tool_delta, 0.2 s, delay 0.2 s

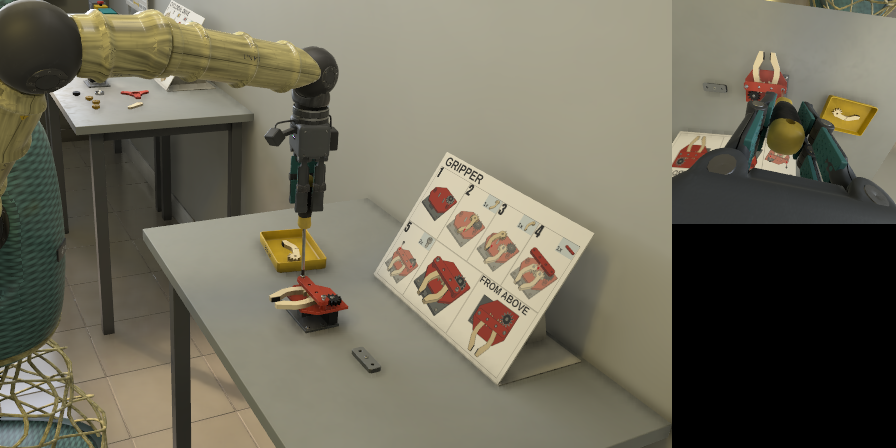R -17 535 1297, 0 100 0, -29 0 96, 31. Base. Camera 769, 3 41 91, 100 -7 0

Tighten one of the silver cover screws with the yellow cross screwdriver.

R497499502501501605469 B500500500
